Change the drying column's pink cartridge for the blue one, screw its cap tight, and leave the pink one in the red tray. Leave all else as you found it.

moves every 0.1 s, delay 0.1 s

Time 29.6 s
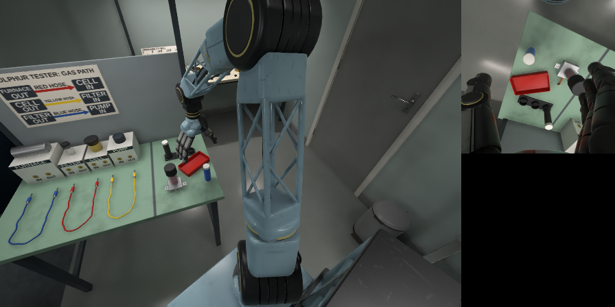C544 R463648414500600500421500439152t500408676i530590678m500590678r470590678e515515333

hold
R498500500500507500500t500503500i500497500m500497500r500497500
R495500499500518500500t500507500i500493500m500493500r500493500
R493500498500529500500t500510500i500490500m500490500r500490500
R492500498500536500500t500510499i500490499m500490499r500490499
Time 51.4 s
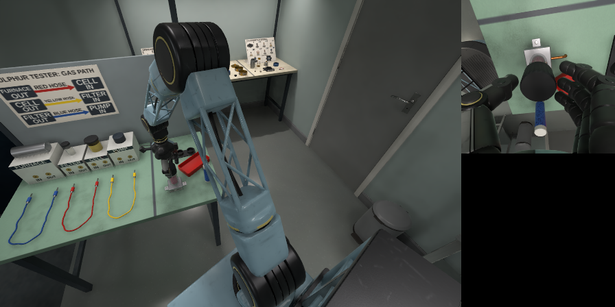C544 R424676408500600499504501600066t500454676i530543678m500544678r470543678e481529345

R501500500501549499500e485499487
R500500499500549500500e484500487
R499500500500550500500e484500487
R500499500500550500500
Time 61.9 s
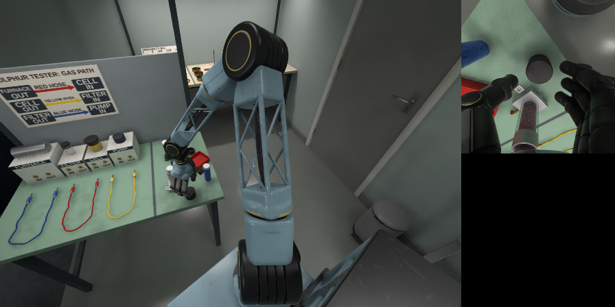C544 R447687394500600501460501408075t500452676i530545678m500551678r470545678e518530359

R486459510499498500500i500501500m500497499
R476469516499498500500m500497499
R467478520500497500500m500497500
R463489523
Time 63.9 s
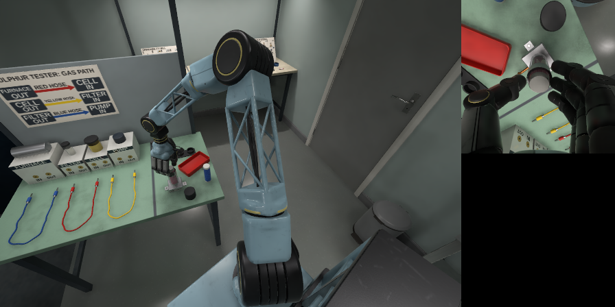C544 R424676409500600500465500406034t500471676i530527678m500528679r470527678e508538368

Rt500502499i500502500m500499499r500502500
Rt500506497i500501499m500496498r500501499
R500500500i500498499
R500498500t500508498i500496499m500492498r500496499
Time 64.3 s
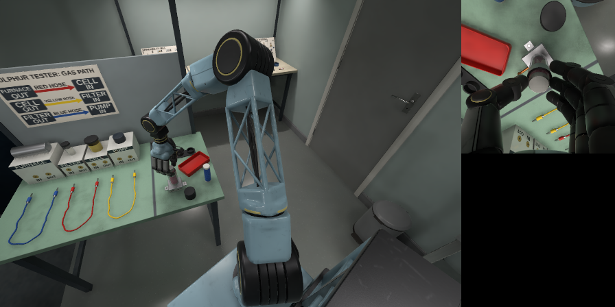C544 R424676409500600500465500406032t500473675i530526677m500529678r470526677e509538368

R500491500
R501481500
R501468500i500498500m500491498r500498500
R501458501e511486485
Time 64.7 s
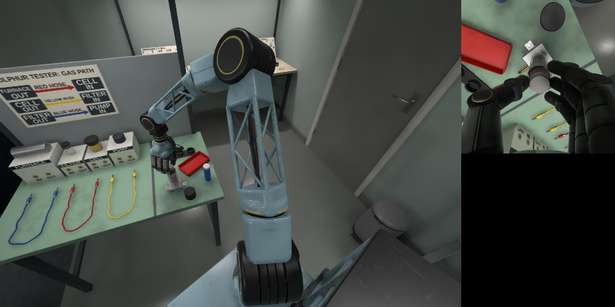C544 R424670409500600500465500406031t500474675i530523677m500529678r470523677e510535364

R501451501m500490498e512484482
R502449501t500507498i500499500r500499500e510483480
R501451501e508485482
R500457503
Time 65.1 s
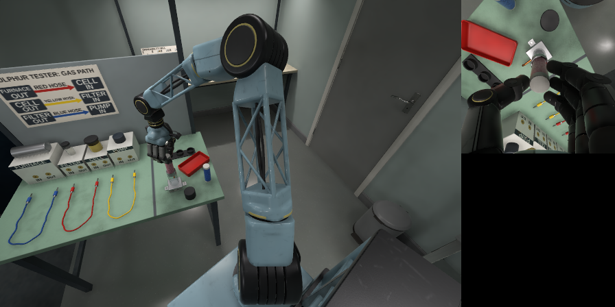C544 R425649409499600500465500406031t500474675i530521677m500529679r470522677e515528356

R504470510
R508483516
R513496527
R517504536
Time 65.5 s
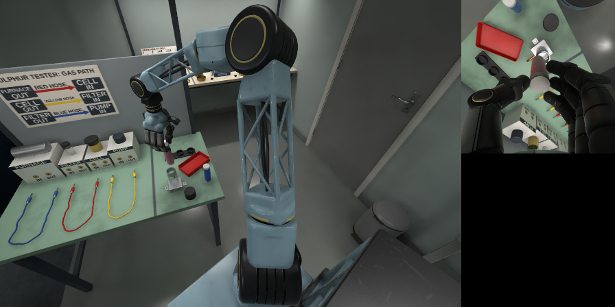C544 R427638414500600500465500406031t500475675i530521677m500529679r470522677e518528356

R521508545
R524510548
R525510549
R524510546
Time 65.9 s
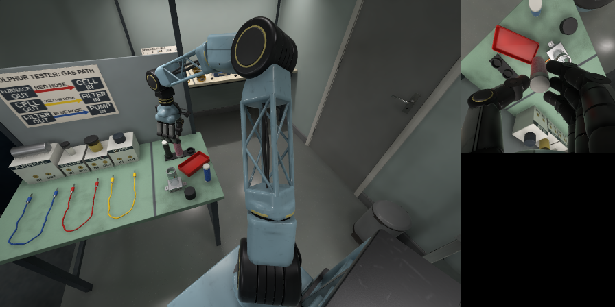C544 R436642433500600499465499406031t500475675i530521677m500529679r470522677e521535365

R520512538i500499500m500489497r500499500
R515517529e506518518
R509528516
R505539506
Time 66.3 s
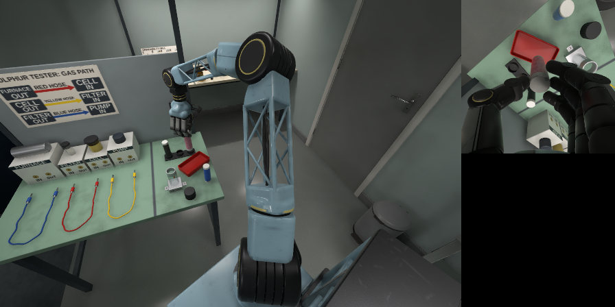C544 R444648449500600499465499406031t500475675i530520677m500529679r470521677e523543373

R501545500
R499545498
R500536499
R501524499
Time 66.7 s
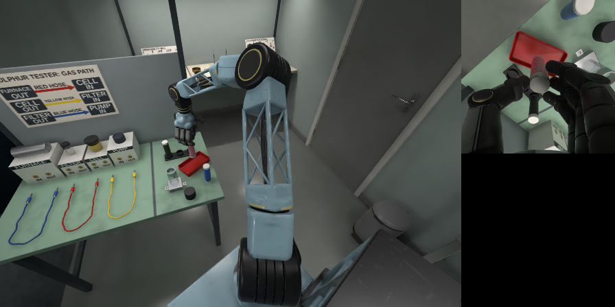C544 R445667449500600499465499406031t500475675i530520677m500529679r470521677e522549379

R500511500
hold
R500500500
hold
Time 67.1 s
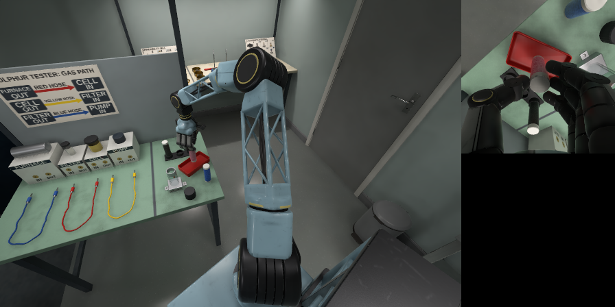C544 R445672449500600500465500406031t500475675i530520677m500529679r470521677e521550379

R500501500
R500507500
R500514500
R499519500
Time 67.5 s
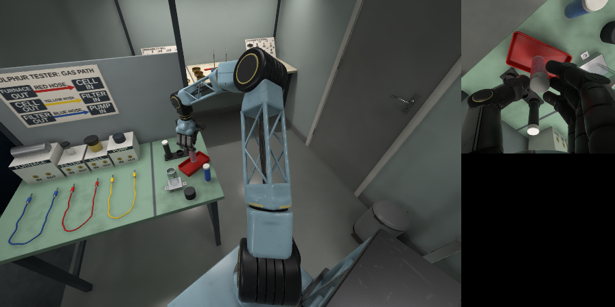C544 R445674449500600500465500406031t500475675i530520677m500529679r470521677e521552381

R499521499
R499517499
R500512500
R501506500
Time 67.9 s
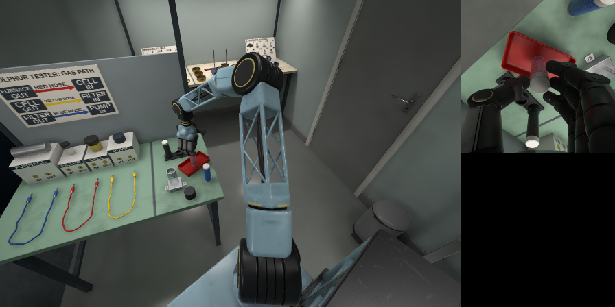C544 R445682449500600500465500406031t500475675i530520677m500529679r470521677e520555383

hold
hold
R500503499500501500500t500505499m500491498
R500503499500502500500t500502500m500497500
